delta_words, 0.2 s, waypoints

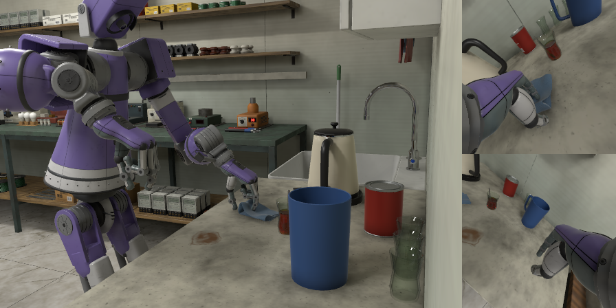R -185 210 789, 0 100 0, 97 0 -22, 11, tips 15 28 124, 15 65 125, 7 43 74, -10 40 66. L 24 393 1180, 2 100 -1, -94 2 34, 26, tips 15 -19 124, 15 -75 125, 6 -43 74, -10 -41 66. Camera 415, -1 20 98, 100 4 0

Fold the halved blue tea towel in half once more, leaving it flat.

R right 0t500500500i499500500m500500500r500500500 L left 3 away 1 tipleft 1t500500500i500500500m500500500r500500500
